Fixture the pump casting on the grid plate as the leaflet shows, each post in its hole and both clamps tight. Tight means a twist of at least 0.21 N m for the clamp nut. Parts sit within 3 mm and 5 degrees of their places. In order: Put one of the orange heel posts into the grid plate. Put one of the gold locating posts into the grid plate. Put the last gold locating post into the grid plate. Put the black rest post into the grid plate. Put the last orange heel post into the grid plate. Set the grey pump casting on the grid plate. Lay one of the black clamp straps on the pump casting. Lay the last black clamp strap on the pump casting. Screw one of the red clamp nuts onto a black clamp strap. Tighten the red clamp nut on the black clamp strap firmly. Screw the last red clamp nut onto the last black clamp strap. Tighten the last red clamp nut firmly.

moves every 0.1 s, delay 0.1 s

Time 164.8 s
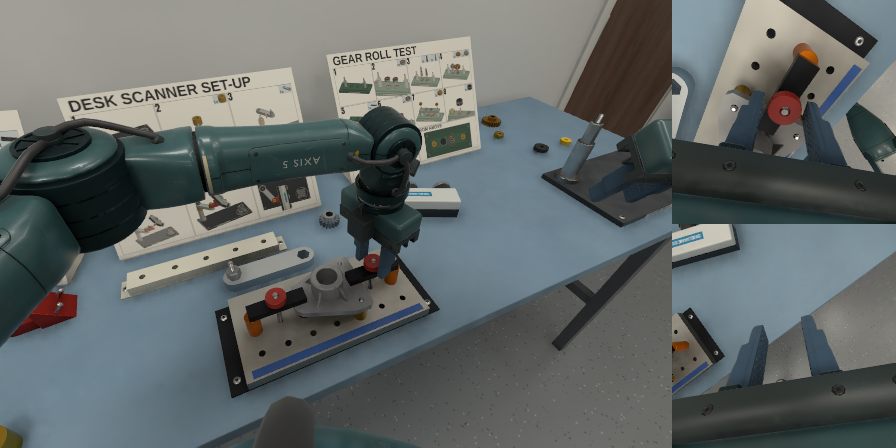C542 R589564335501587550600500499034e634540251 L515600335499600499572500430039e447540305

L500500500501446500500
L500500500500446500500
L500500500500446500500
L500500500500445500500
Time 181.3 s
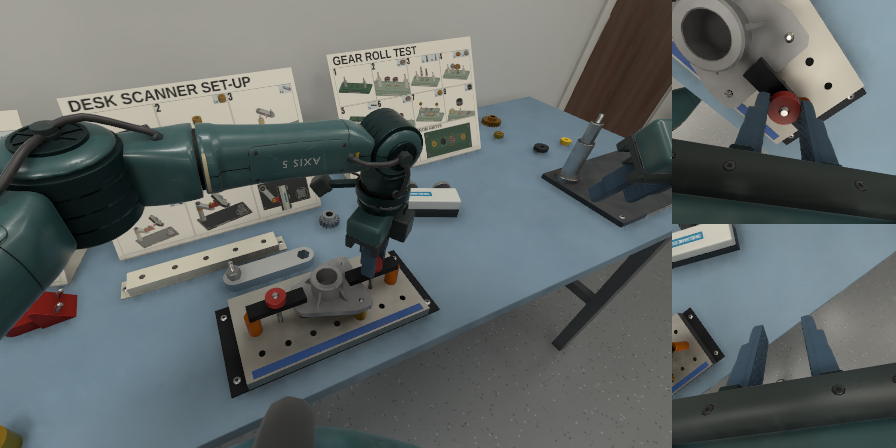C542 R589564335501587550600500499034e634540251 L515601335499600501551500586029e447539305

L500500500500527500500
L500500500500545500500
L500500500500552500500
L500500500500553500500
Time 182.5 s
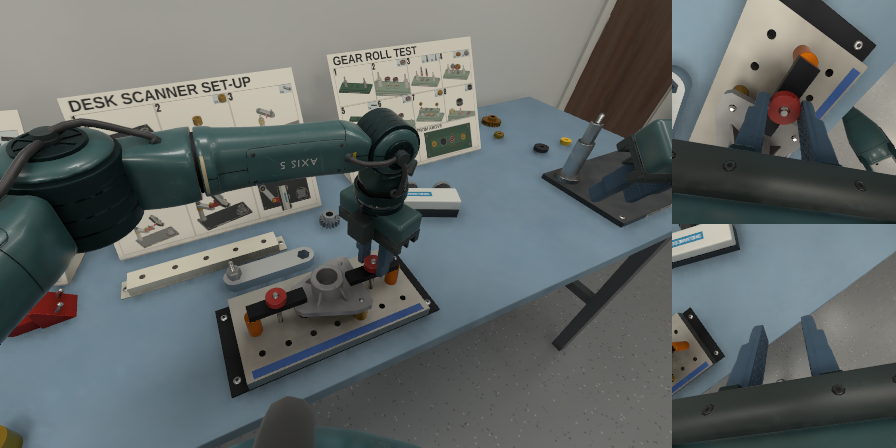C542 R589564335501587550600500499034e634540251 L515601335500600499560499420029e447540305

L501500499500553500500
L501500499500554500500
L501500499500554500500
L501500499500553500500
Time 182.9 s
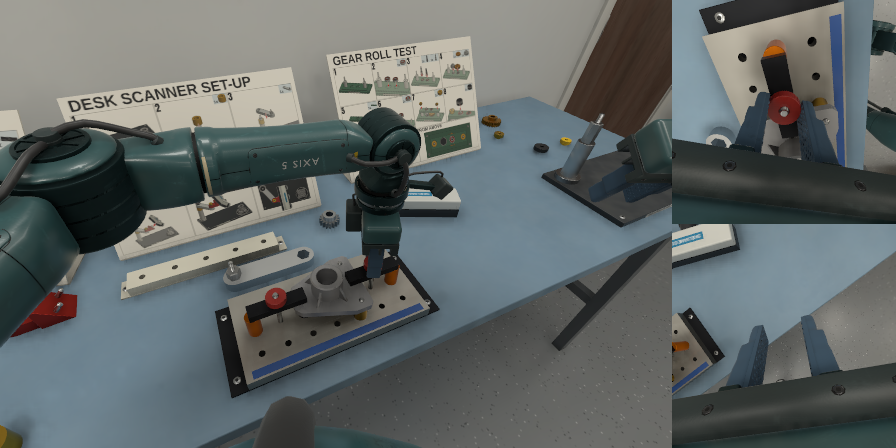C542 R589564335501587550600500499034e634540251 L515601335500600499487499401029e447540305

L501500499500553500500
L501500499500553500500
L501500499500553500500
L500500499500550500500
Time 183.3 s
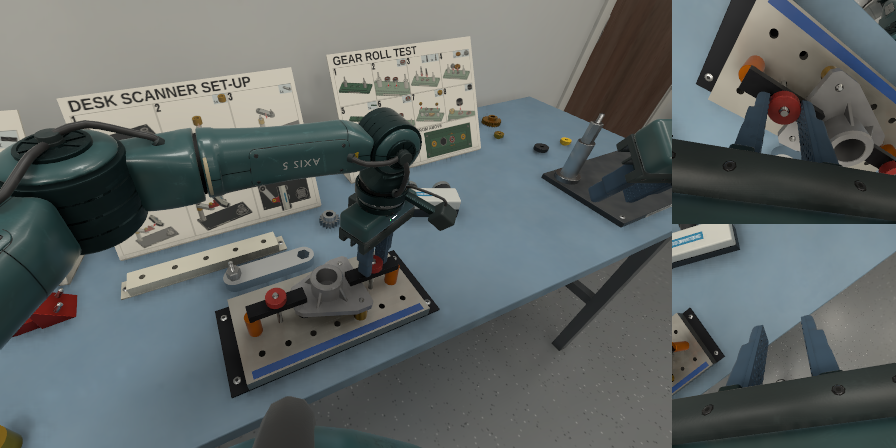C542 R589564335501587550600500499034e634540251 L515601335499600499423499437029e447541305

L500500499500542501500
L500500499500534501500
L500500499500530501500
L500500499499526501500
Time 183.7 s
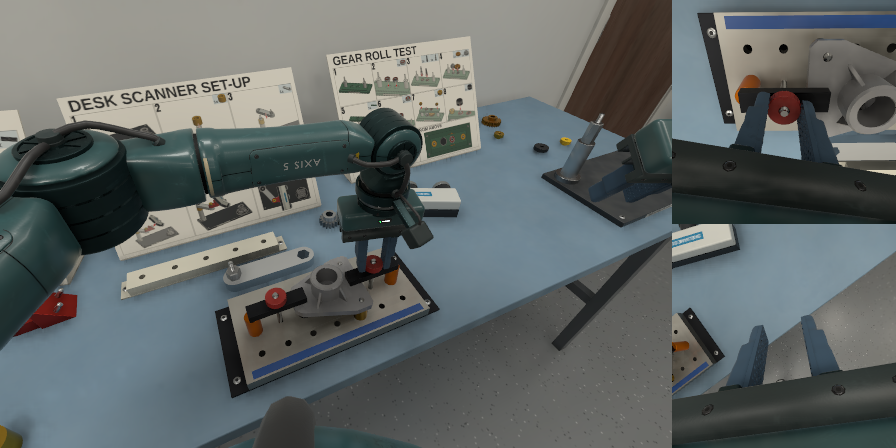C542 R589564335501587550600500499034e634540251 L515601335499600500401499488029e448541305

L500500499499515501500
L500500499500506500500
L500500499500502500500
hold
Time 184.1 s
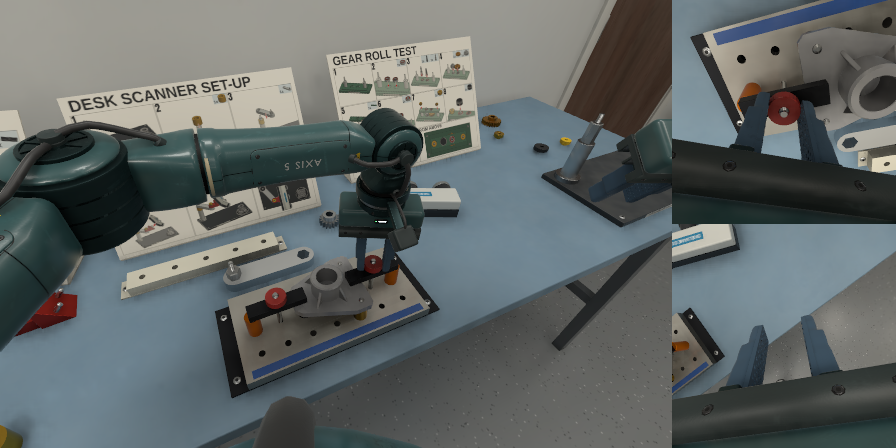C542 R589564335501587550600500499034e634540251 L515601335499600500400499505029e448541305

L500500499500504500500
L500500499500512500500
L500500500499516500500
L500500500499511500500
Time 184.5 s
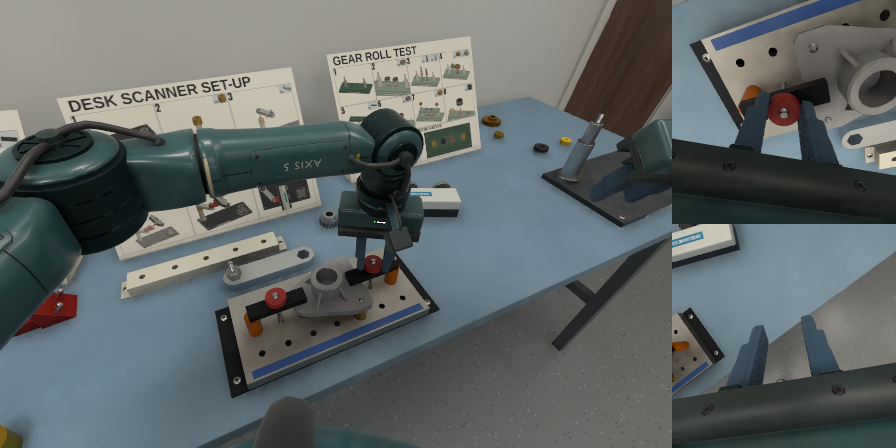C542 R589564335501587550600500499034e634540251 L515601335499600500401499515029e448541305

hold
hold
L500500500500502500512
hold
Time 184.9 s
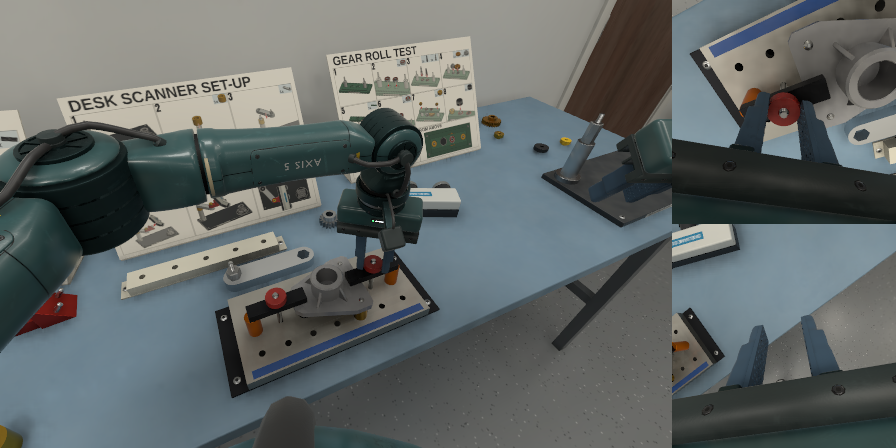C542 R589564335501587550600500499034e634540251 L515601335499600499402499521029e448541305

hold
hold
L500498500
L500494500
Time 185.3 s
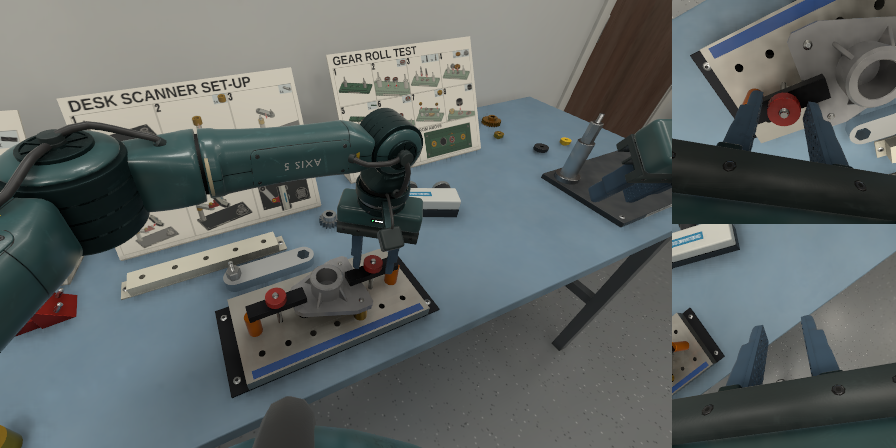C542 R589564335501587550600500499034e634540251 L515601335499600499403499522041e448541305

L499486500501499500500
L496475499500496499500
L491467496500491496500
L482465492501482492500
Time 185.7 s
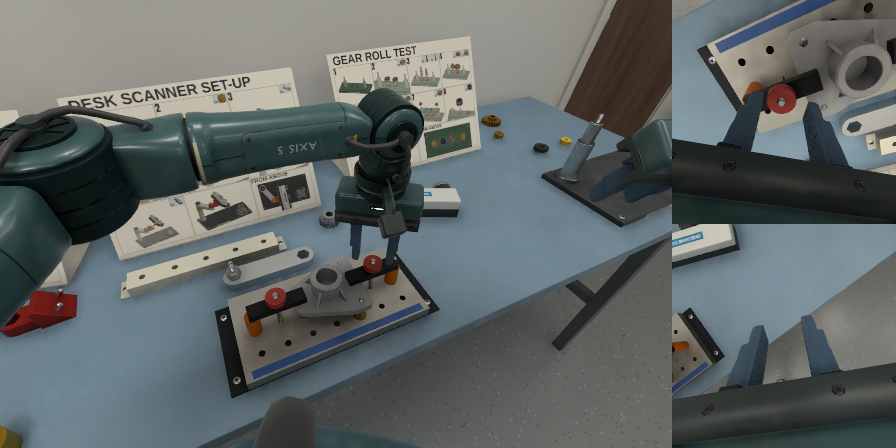C542 R589564335501587550600500499034e634540251 L514593335500600499402500519041e446538305

L475468489501475490500
L471472488502473489500
L471475489503473489500
L471475489504472489500
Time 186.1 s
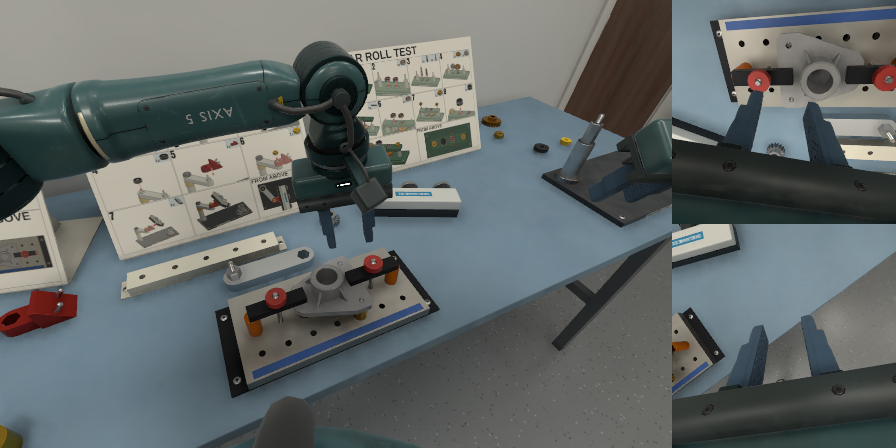C542 R589564335501587550600500499034e634540251 L504581330514599505402514485041e429533303

L471476490505472489500
L470476490506472490500
L470477491507474492500
L474479492506476493500
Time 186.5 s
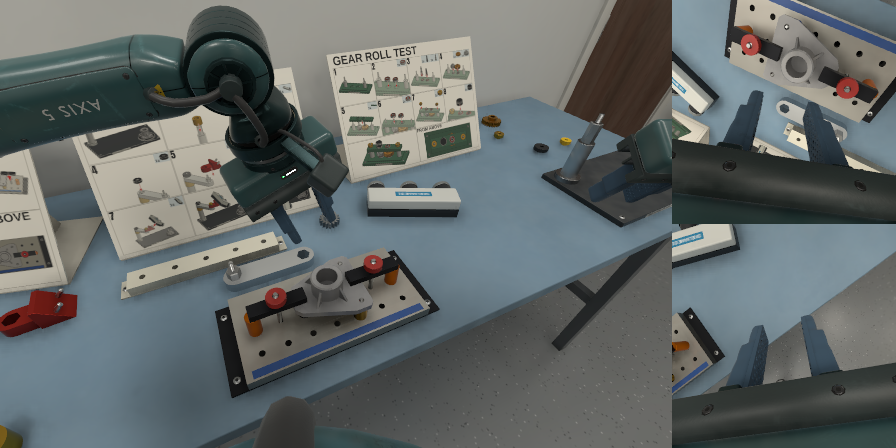C542 R589564335501587550600500499034e634540251 L492570326523595521419531450041e409529296

L478484493505481495500
L485489496504487497500
L491494498502492498500
hold
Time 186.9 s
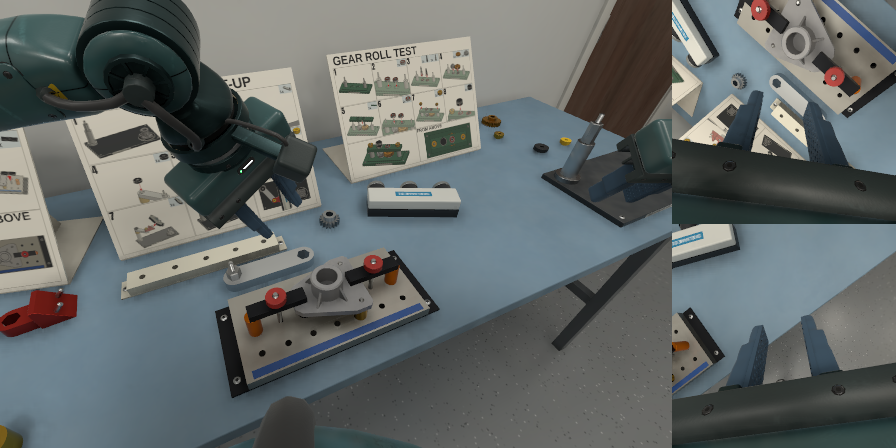C542 R589564335501587550600500499034e634540251 L484564324523591534436540435041e399526290

hold
L500500500
hold
hold
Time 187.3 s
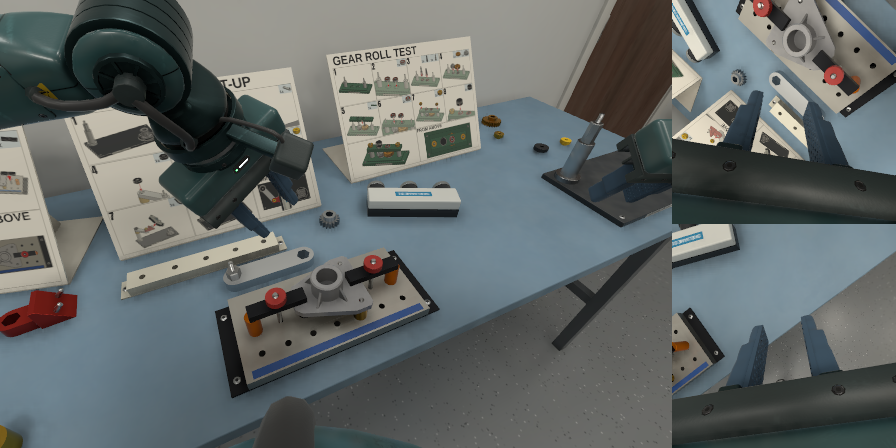C542 R589564335501587550600500498034e634540251 L483564324523591534437541434041e398526289

hold
hold
hold
hold
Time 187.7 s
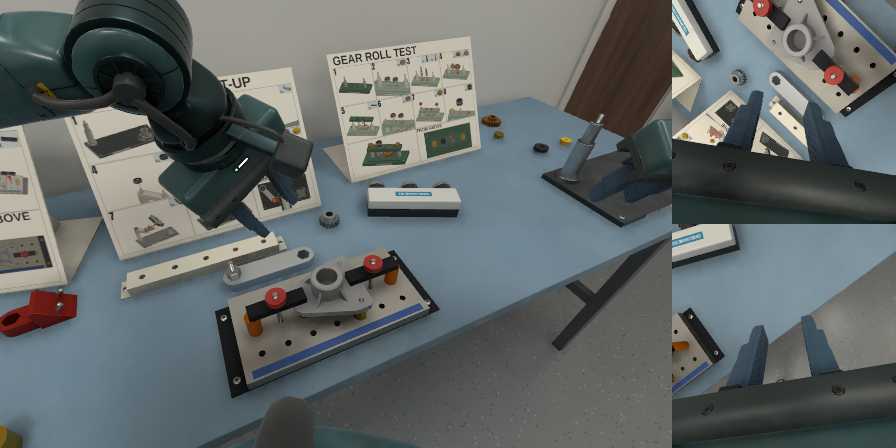C542 R589564335501587550600500499034e634540251 L483564324523591534437541434041e398526289

done
